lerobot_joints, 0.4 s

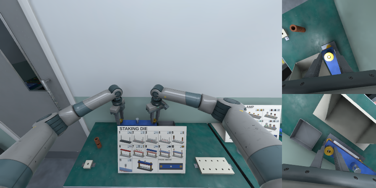R joints 79 25 -85 89 -100 90 -143, 652 -106 982, 0 0 -100, -44 90 0, 33. L joints 68 27 -67 89 69 -101 -51, 659 152 978, 0 0 -100, 96 -28 0, 50. Torso joints 808. Base. Camera 146 -1 1553, 84 -1 -55, -1 -100 0
{"right_j1.pos": 79.2, "right_j2.pos": 25.1, "right_j3.pos": -85.4, "right_j4.pos": 88.9, "right_j5.pos": -100.4, "right_j6.pos": 89.6, "right_j7.pos": -142.5, "right_grip.pos": 25, "left_j1.pos": 67.5, "left_j2.pos": 27.2, "left_j3.pos": -66.7, "left_j4.pos": 88.7, "left_j5.pos": 69.5, "left_j6.pos": -101.1, "left_j7.pos": -51.1, "left_grip.pos": 39, "t1.pos": 808.2, "forward.pos": 0.0, "left.pos": 0.0, "turn_left.pos": 0.0}

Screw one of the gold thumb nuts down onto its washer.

{"right_j1.pos": 79.1, "right_j2.pos": 25.0, "right_j3.pos": -85.2, "right_j4.pos": 88.6, "right_j5.pos": -100.3, "right_j6.pos": 89.9, "right_j7.pos": -139.5, "right_grip.pos": 22, "left_j1.pos": 67.5, "left_j2.pos": 27.2, "left_j3.pos": -66.7, "left_j4.pos": 88.7, "left_j5.pos": 69.4, "left_j6.pos": -101.1, "left_j7.pos": -51.0, "left_grip.pos": 39, "t1.pos": 808.2, "forward.pos": -0.1, "left.pos": 0.0, "turn_left.pos": 0.0}
